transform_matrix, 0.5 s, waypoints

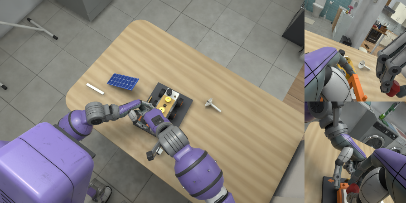R 455 -29 188, 7 1 -100, 42 91 4, 12, tips 15 32 124, 24 59 125, 6 59 125, -10 42 57. L 483 4 135, 9 -88 -47, -100 -10 0, 39, tips 13 -9 124, 15 -82 125, 6 -45 63, -10 -43 56. Base. Camera 271 -150 1058, 28 19 -94, 58 -82 0
right matrix: -0.906 0.416 0.074 0.455 0.418 0.908 0.010 -0.029 -0.063 0.040 -0.997 0.188; gripper: 0.012; thumb: 0.015 0.032 0.124; index: 0.024 0.059 0.125; middle: 0.006 0.059 0.125; ring: -0.010 0.042 0.057
left matrix: 0.042 -0.995 0.086 0.483 -0.469 -0.095 -0.878 0.004 0.882 -0.004 -0.471 0.135; gripper: 0.039; thumb: 0.013 -0.009 0.124; index: 0.015 -0.082 0.125; middle: 0.006 -0.045 0.063; ring: -0.010 -0.043 0.056
base: 0.000 0.000 0.000

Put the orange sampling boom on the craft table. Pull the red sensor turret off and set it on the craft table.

right matrix: -0.906 0.416 0.073 0.454 0.418 0.908 0.007 -0.034 -0.064 0.037 -0.997 0.187; gripper: 0.000; thumb: 0.018 0.056 0.114; index: 0.021 0.046 0.120; middle: 0.006 0.047 0.119; ring: -0.010 0.042 0.056
left matrix: 0.035 -0.996 0.084 0.484 -0.484 -0.091 -0.870 0.006 0.874 -0.011 -0.486 0.145; gripper: 0.024; thumb: 0.016 -0.039 0.119; index: 0.018 -0.051 0.118; ring: -0.010 -0.042 0.056
